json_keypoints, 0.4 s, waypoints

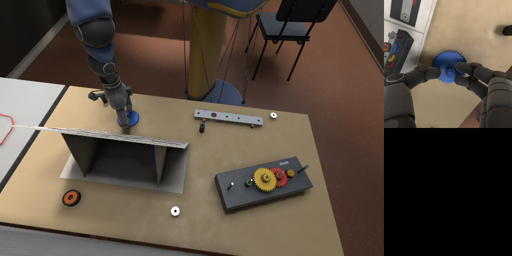R 15 -842 847, 0 1 -100, -77 64 0, 28, tips 0 -26 158, 15 24 160, -15 24 160. Base. Camera 465 -1059 1472, -29 45 -85, 80 59 4
{"arm": {"points": [14.5, -842.9, 967.0, 33.1, -857.3, 846.9, -3.5, -826.9, 847.0], "thumb": [0.0, -25.8, 158.3], "index": [15.2, 24.3, 160.1], "middle": [-15.2, 24.3, 160.2]}, "base": [0.0, 0.0, 0.000]}

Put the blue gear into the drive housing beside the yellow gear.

{"arm": {"points": [14.2, -842.4, 954.4, 32.8, -856.9, 834.4, -3.9, -826.4, 834.5], "thumb": [0.0, -25.6, 157.7], "index": [15.2, 24.6, 160.2], "middle": [-15.2, 24.7, 160.3]}}
